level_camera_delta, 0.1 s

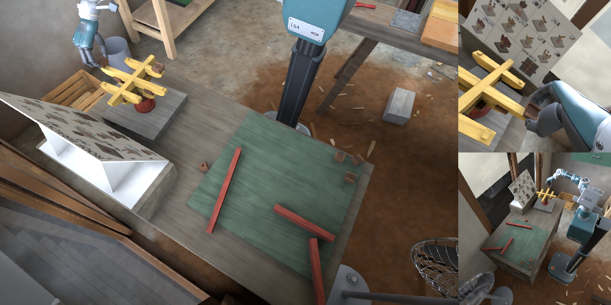R -474 637 721, 3 100 -3, -42 -2 -91, 30, tips 15 22 124, 23 67 125, 7 67 125, -10 43 56, -22 42 51. Base. Camera 1707, 0 88 47, 100 0 0

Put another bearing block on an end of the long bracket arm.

R500497500500500501485t501513497i499493498m499495498r500500500l501500500 B500500500
